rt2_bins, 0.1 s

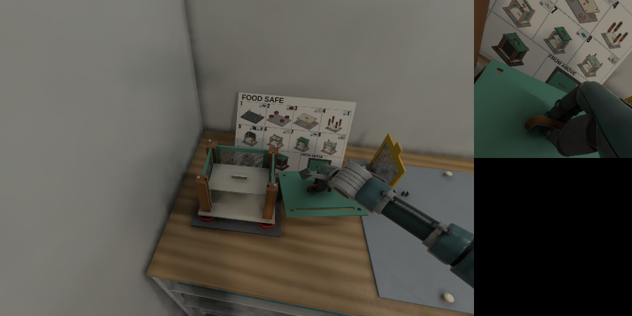R 535 -326 96, 4 3 -100, 95 -31 3, 0, tips 15 45 122, 24 50 125, 5 46 122, -10 43 56, -22 42 51. Base. Head -6 47. Camera 132 -14 717, 68 -7 -73, -10 -99 0

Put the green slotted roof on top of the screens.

0 128 128 129 124 128 128 255 128 128 128 128 128 128 128 128 128 128 128 128 128 128 128 128 128 128 128 128
